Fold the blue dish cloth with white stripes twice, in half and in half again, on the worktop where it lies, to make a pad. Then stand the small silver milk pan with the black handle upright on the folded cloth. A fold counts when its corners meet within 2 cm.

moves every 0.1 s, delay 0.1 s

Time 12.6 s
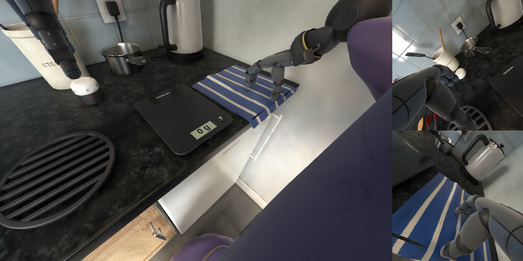C549 R547556341500600500450500587070t517497605i526583606m507583606e595542263 L455521300500600499564499423083t517511604i526408607m507408607e417465228 E460548

R506497497505499504500t500502500i500498500m500498500
R512495495510499507500t500506501i500496500
R517495492513498509500t500504500i500496500m500496500
R519494493515498510500t500510501i500494500m500496500
R520494493516498510500t500503500m500495500
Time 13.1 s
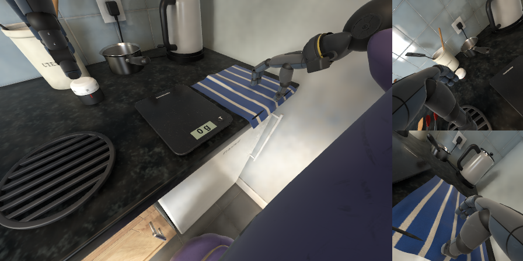C549 R551555340493599509449489585065t517500606i526581606m507581606e599541253 L455521300500600499564499423083t517511604i526408607m507408607e417465228 E460548

R519495493516498510500t500507500i500494500m500497500
R519495493516498510500t501516499i500488499m500493500
R520495495515498510500t500502499i500495500m500495500e528477475
R523497499515499509500t500502500i500495500m500495500e535472485
R526499505515500508500t500503500i500495500m500497500e542466497
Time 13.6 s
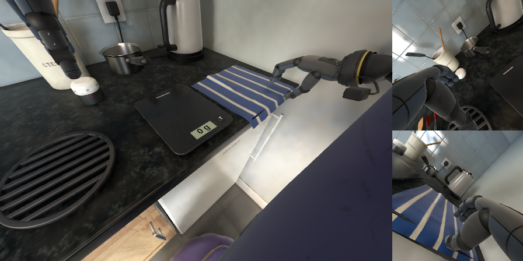C549 R561552338475590536451456575042t517513606i526572606m507572606e609533235 L455521300500600499564499423083t517511604i526408607m507408607e417465228 E460548

R532502515513503505500t500503500m500495500e534472508
R536505524511507501500t500503500i500495500m500495500e509494510
R530508524508507499500t499503500i500495500m500495500e486515507
R520510518506504499500t500506499i500496499m500498500e478522505
R512511511t500501500i500498500m500498500
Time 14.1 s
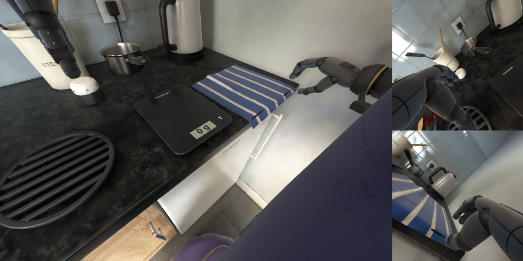C549 R577553346471577557459436565034t517515606i526565606m507565606e618526237 L455520300500600499564499423083t517511604i526408607m507408607e417465228 E460548

R506513506502501500500t500506499i500495499m500498500
R502513503t500499500i500499500m500499500
R500513501t500506499i500496499m500498500
R499509500t500498500i500501500m500501500
hold
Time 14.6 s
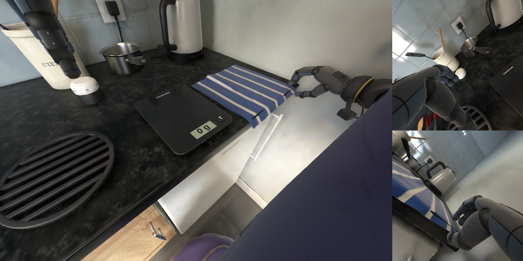C549 R582561351472574561461433563025t517520605i526561606m507561606e609534238 L455520300500600499564499423083t517511604i526408607m507408607e417465228 E460548

Rt500497501
hold
Rt500497500i500502500m500502500
R498499500t500498500
R496499503500500499500
R495498504
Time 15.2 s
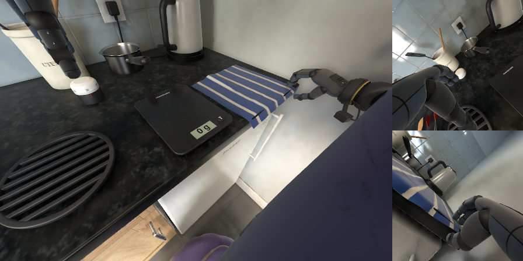C549 R581563352473574561461433563030t517517605i526563606m507563606e608535239 L455520300500600499564499423083t517511604i526408607m507408607e417465228 E460548

R496496503t500501500i500498500m500498500
R498493501t500505500m500499500
R500491498t500503500m500499500
R500490498t500507499i500496499m500499500
R499490499t500501500i500499500
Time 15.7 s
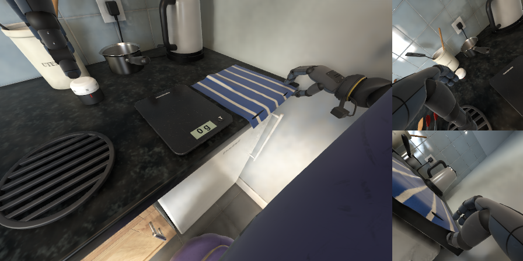C549 R580561354473574561460434563027t517519606i526562606m507562606e611533241 L455520300500600499564499423083t517511604i526408607m507408607e417465228 E460548

R498492500t500503499i500498500
R497494502t501513497i500491498m500496500
R498496501t502524492i500484494m500491498
Rt502521493i500487495m500493498
Rt502517496i500492498m500498500
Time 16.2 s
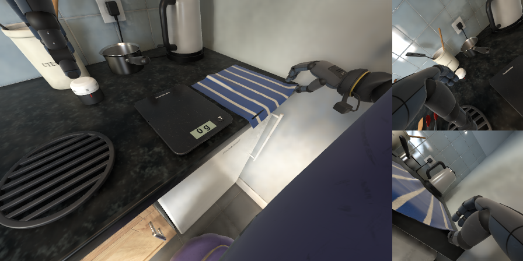C549 R579558354473575561460434564015t516524605i526555605m507555605e614531241 L455520300500600499564499423083t517511604i526408607m507408607e417465228 E460548

Rt499485504i500507503m500507503
Rt499480506i500508504
Ri500507503
R500498499t500493501i500503501
Rt500495501i500501500
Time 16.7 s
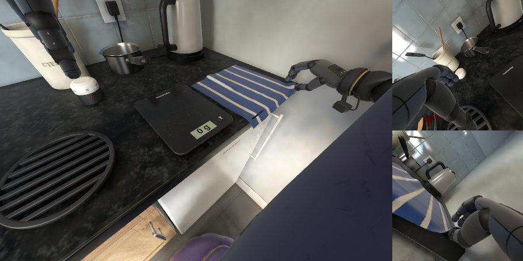C549 R579557354473574561461433563016t517526605i526558606m507558606e614531242 L455520300500600499564499423083t517511604i526408607m507408607e417465228 E460548

Rt500498501i500499500m500499500
R500501498500501500500t500502500i500498500
R500502497t501509498i500493498m500496499
R501503496t501515495i500490496m500494498
R501503496t502519493i500486495m500493498
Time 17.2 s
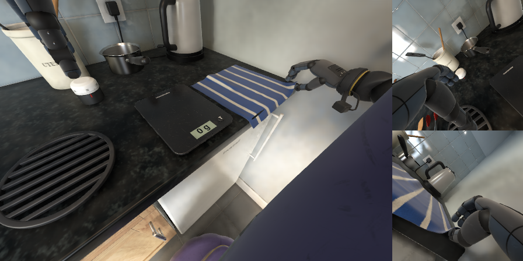C549 R579558354474574562461433564013t517528605i526556606m507556606e614531242 L455521300500600499564499423083t517511604i526408607m507408607e417465229 E460548

R502501497501500500500t501511496i500491497m500497499
R501500497t501510496i500491496m500497499
Rt501510496i500491496
Rt501510496i500490496m500497499
R500496499500501498500t501510496m500496499
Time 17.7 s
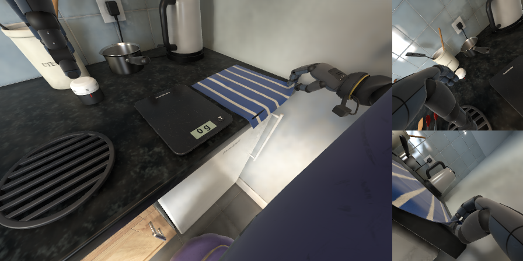C549 R579559353474574562461433563000t518539602i526550604m507550604e611533240 L455520300500600499564499423083t517511604i526408607m507408607e417465228 E460548

R499490498501503496500e520485503
R496486497503503495500t501511495i500489495e517486501
R494485497503502494500m500496499e501498497
R495485499503504493500e479515492
R495485500503507490500i500489495e456530489
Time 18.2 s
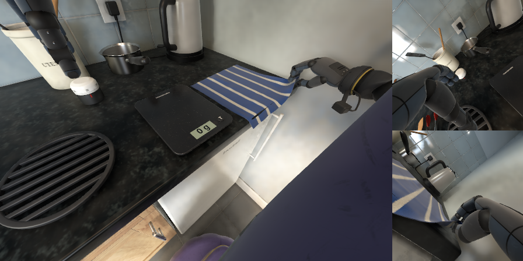C549 R578555353480574564459434563000t518539602i526549605m507549605e616529240 L455520300500600499564499423083t517511604i526408607m507408607e417465228 E460548

R495485500502509488500t501512495m500495499e445533492
R496486500501509488500
R497489500501508491500i500489495
R499494499501505495500t502513494m500495498
Ri500488494
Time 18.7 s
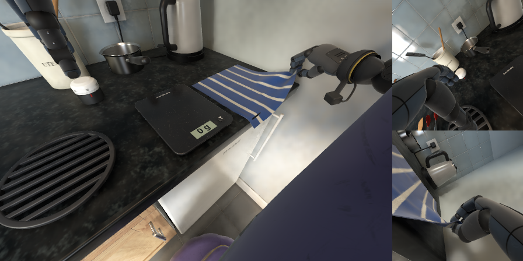C549 R576548353504573568456440567000t518539603i526549605m507549605e593542236 L455520300500600499564499423083t517511604i526408607m507408607e417465228 E460548

hold
hold
R490494507495501496500
R481490515489502492500e475512535
R476487518486503491500e483509545
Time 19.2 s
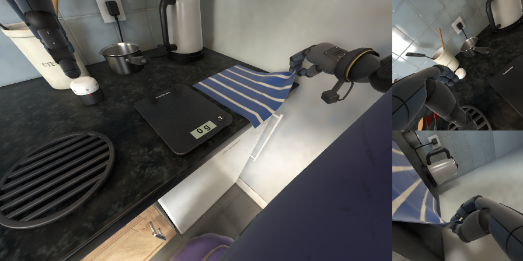C549 R575547354508575566455443569000t518539603i526549605m507549605e588544239 L455520300500600499564499423083t517511604i526408607m507408607e417465228 E460548

R477486518486504491500e497502550
R477486518486504491500e505497554
R477488518485503490500e501493557
R478492517485500491500
R479494516485497493500
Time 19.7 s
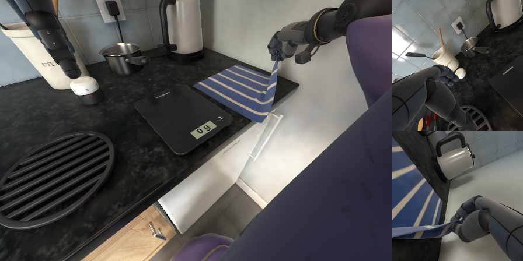C549 R563542364526586543452472583000t518540602i526549605m507549605e585545265 L455520300500600499564499423083t517511604i526408607m507408607e417465228 E460548

R481498514484494494500
R483501512485492495500
R485503510486490497500
R486503509486489498500
R486504510485490498500
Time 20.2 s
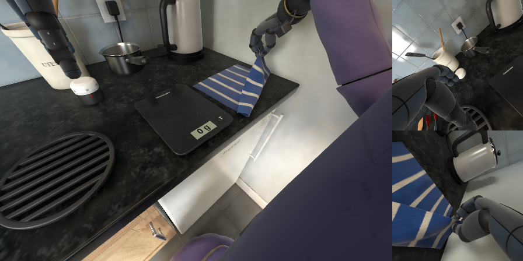C549 R554542371532592523443499582000t517540602i526549605m507549605e581538287 L455521300500600499564499423083t517511604i526408607m507408607e417465228 E460548

R485505511486490497500
R484505513486490495500
R483506514487491494500
R483506516490494492500
R486506515494496491500
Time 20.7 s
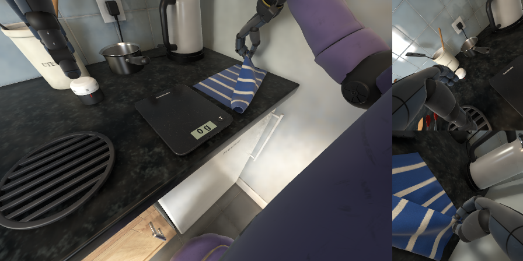C549 R546545378536593504430524567000t517540602i526549605m507549605e574528303 L455521300500600499564499423083t517511604i526408607m507408607e417465228 E460548

R492502509497498494500
hold
hold
hold
hold
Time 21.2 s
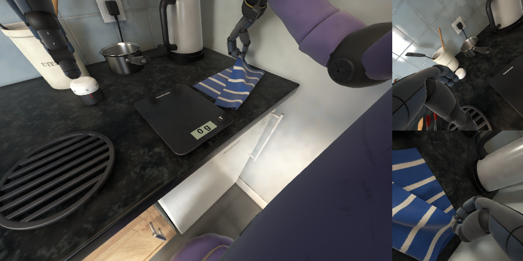C548 R540544384545589498429537560000t517540602i526549605m507549605e568519310 L454517301500600499565499424083t517511604i526408607m507408607e416461229 E460548

hold
hold
R497502503500501499500
R493506508500503499500
R487509513500507498500
R484511517499510498500
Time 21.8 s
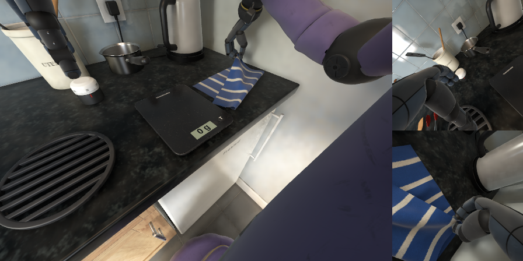C549 R539550385545589496432537563000t517540602i526549605m507549605e567522310 L455521300500600499564499423083t517511604i526408607m507408607e417465228 E460548

R482510518499512499500
R485507516499512499500
R491504512500511499500
R497501509501509499500
R499499504501505500500
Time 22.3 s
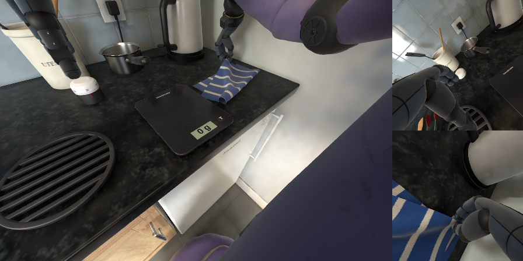C548 R531551395546588485447541575000t517540602i526549605m507549605e554508318 L454517301500600499565499424083t517511604i526408607m507408607e416461229 E460548

hold
hold
hold
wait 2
R501498497
hold
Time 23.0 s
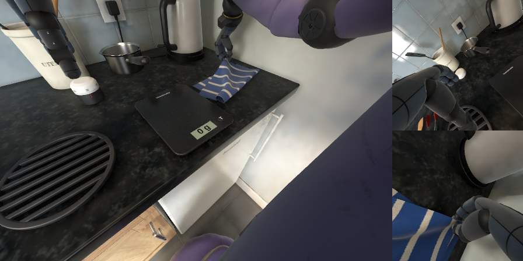C548 R531551396545588484449540576000t517540602i526549605m507549605e552507319 L454517301500600499565499424083t517511604i526408607m507408607e416461229 E460548

hold
hold
R503497501500504500500
R507496503499509500500
R512496503500510500500
